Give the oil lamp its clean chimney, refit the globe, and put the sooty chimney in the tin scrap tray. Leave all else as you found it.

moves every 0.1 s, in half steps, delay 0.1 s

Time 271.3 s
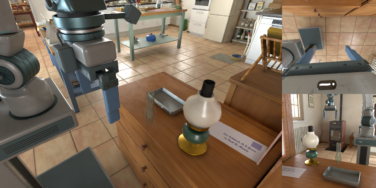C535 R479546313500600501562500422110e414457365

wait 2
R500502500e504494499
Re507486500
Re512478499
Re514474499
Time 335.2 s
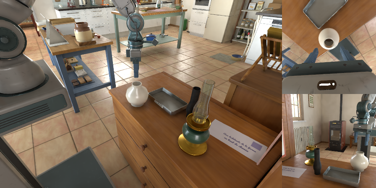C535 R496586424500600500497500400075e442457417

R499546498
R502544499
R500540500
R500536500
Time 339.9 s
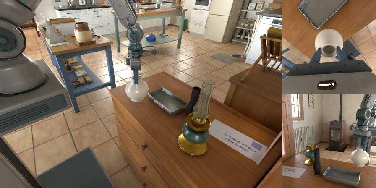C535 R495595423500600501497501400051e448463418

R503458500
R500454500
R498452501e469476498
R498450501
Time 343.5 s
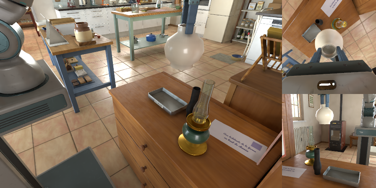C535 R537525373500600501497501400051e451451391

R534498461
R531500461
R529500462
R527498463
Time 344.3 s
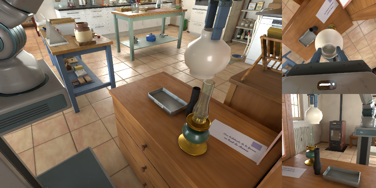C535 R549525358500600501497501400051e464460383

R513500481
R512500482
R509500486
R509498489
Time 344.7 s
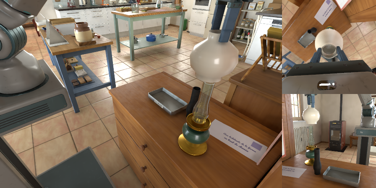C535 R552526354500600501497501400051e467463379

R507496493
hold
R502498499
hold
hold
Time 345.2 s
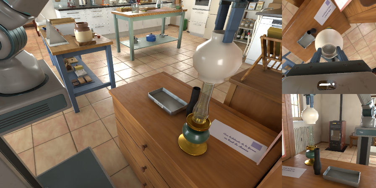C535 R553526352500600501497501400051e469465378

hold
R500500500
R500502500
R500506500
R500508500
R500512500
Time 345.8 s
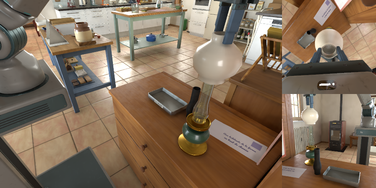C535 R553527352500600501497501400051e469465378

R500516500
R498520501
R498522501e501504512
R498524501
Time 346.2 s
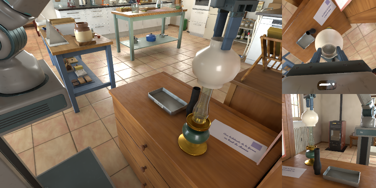C535 R553531352500600501497501400051e469466378

R498526501
R499528498
R499530498
R500530500
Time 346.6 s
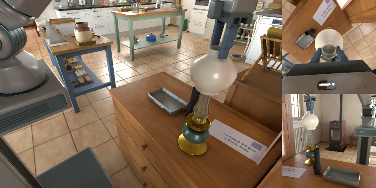C535 R553536352500600501497501400051e470467380

R501532502
R500532500
R499534498
R499532498
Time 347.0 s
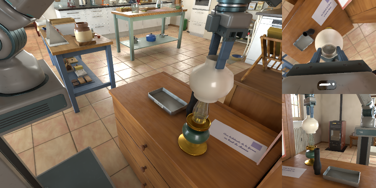C535 R553544352500600501497501400051e471468381

R497534500
R498534501
R498534501
R498534501
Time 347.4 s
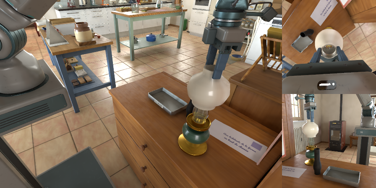C535 R553551352500600501497501400051e473470381

R498534501
R501532502
R501530502
R500530500
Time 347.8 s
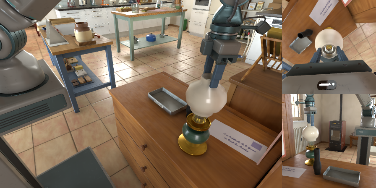C535 R553558353500600501497501400051e474472381

R500528500
R498524501
R498522501
R498520501
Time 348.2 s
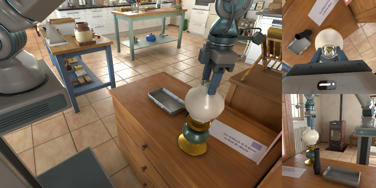C535 R553564353500600501497501400051e476475381

R499518498
R499514498
R500510500
R500506500
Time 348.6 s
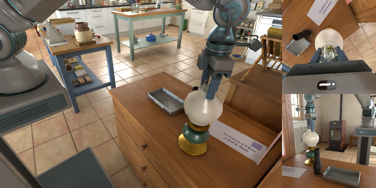C535 R553568352500600501497501400051e477476381

hold
R499500498
hold
hold
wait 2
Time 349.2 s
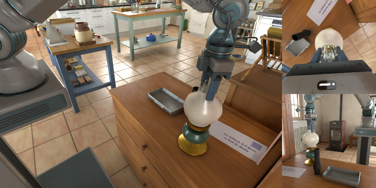C535 R553569352500600501497501400051e477477381

R501500502
R501502502
R500504500
R499504498
R499506498
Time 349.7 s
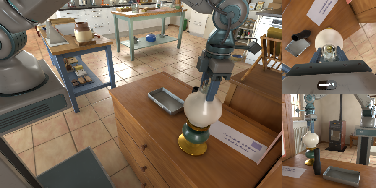C535 R553570352500600501497501400051e477477381

R500508500
R500508500
R498506501
R497506500e501506509
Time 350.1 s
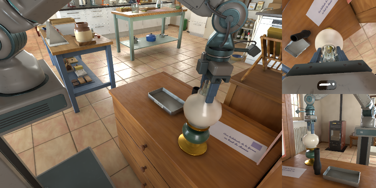C535 R553572352500600501497501400051e478478381

R500506500e503508508
R501506502
R503504500
hold
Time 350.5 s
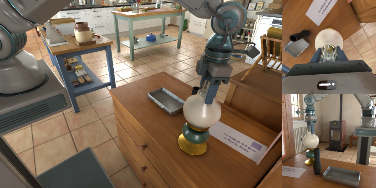C535 R553572352500600501497501400051e478479382

hold
R500502500
R500502500499500498521
R501500502
R500500500500500500500
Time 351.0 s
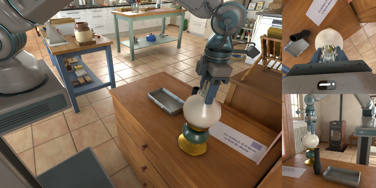C535 R553573352500600500497500400065e478479382

R500498500
hold
hold
hold
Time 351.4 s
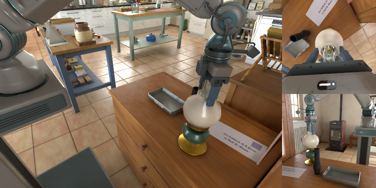C535 R553572353500600500497500400072e478479382

R499496498
R499494498
R500488500
R500484500
R499478498
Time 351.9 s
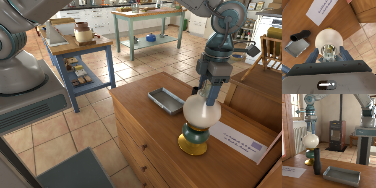C535 R553571352500600500497500400072e478478382

R499474498
R499470498
R500466500
R501460502
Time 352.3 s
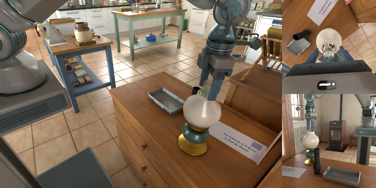C535 R553566352500600500497500400072e476476382

R501456502
R501454502
R501452504
R503454515
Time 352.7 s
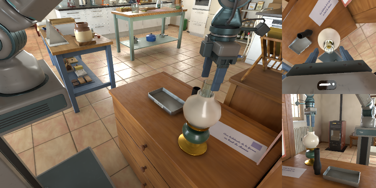C535 R553557352500600500497500400072e474472382

R505458528
R510472545
R514486554
R514498561
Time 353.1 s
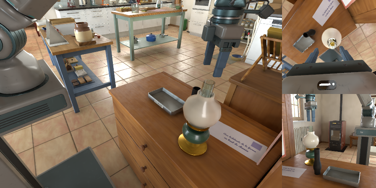C535 R554549358500600500497500400072e472470383

R514502561
R514502564
R515502565
R516504567
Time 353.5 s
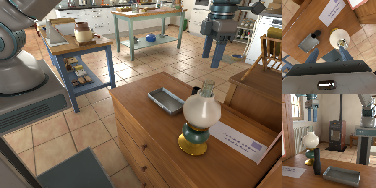C535 R557549370500600500497500400072e473473388

R515506565
R514516564
R514530561
R512544551
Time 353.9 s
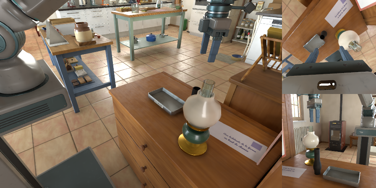C535 R560550384500600500497500400072e474477393

R507554537
R504560522e510530520
R504564512
R504566505
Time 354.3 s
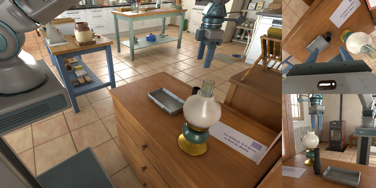C535 R562561392500600500497500400072e477483398

R501564502
R499562498
R499560498
R498560497
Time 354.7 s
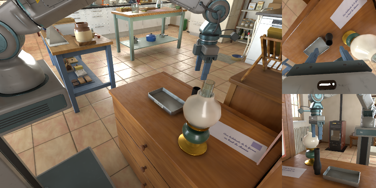C535 R563574393500600500497500400072e479489399

R497556500
R498554501
R503550500
R503548498
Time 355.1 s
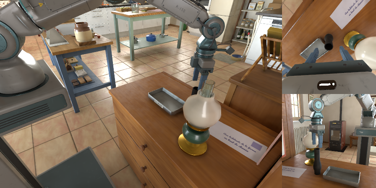C535 R562586393500600500497500400072e481494399

R503544498
R500542500
R500538503
R498532501
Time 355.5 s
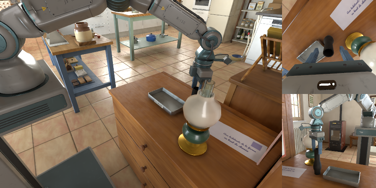C535 R563596393500600500497500400072e483500399

R500526500
R500522500
R500518500
R502512499
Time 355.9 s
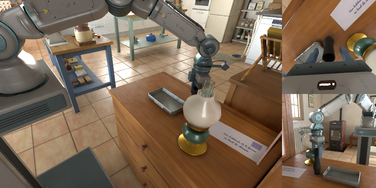C535 R563602393500600500497500400072e484504399

hold
hold
R500500500
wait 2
R500500500500500500493
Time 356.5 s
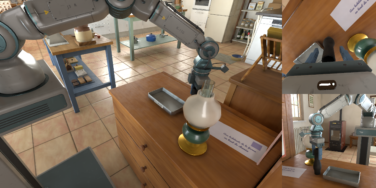C535 R563604393500600500497500400072e485505398

hold
hold
R500500500500500500493
hold
